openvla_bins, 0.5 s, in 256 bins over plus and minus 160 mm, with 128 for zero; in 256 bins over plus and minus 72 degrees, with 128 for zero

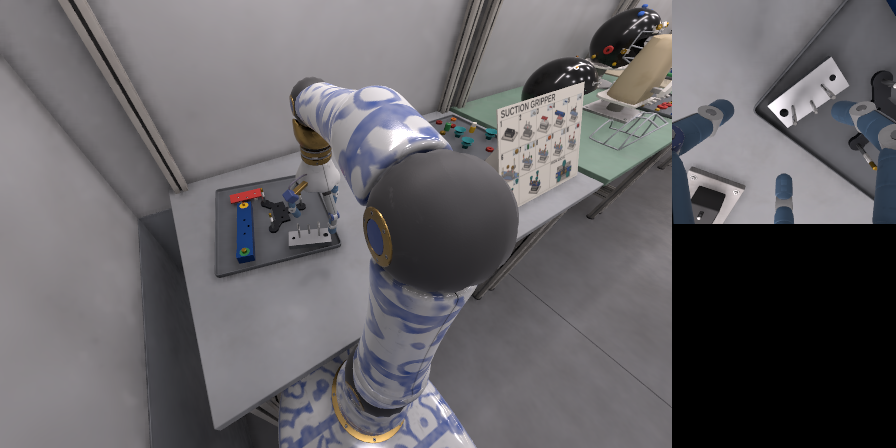R -37 -27 593, 1 69 73, -48 -64 60, 95, tips 0 -57 147, 47 27 147, -47 27 147. Base. Head -30 47. Camera 532, 0 -68 -73

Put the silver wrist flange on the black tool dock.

99 129 136 128 149 151 149 128 132 128 125 126 128 130 127 128 128 128 128 128 128
